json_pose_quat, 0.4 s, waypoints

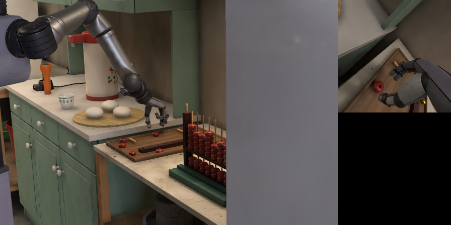R 531 -238 55, 0 0 -100, 93 -37 0, 40, tips 13 13 105, 20 65 106, 5 65 105, -9 34 56. Base. Camera -1053 -1510 628, 77 59 -25, 60 -80 -3
{"arm": {"position": [0.531, -0.238, 0.055], "rotation": [0.000, 0.829, 0.559, -0.002], "gripper": 0.040, "thumb": [0.013, 0.013, 0.105], "index": [0.020, 0.065, 0.106], "middle": [0.005, 0.065, 0.105], "ring": [-0.009, 0.034, 0.056]}, "base": [0.000, 0.000, 0.000]}

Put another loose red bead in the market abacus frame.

{"arm": {"position": [0.532, -0.234, 0.019], "rotation": [0.001, 0.829, 0.560, -0.001], "thumb": [0.012, 0.013, 0.105], "ring": [-0.008, 0.034, 0.056]}}
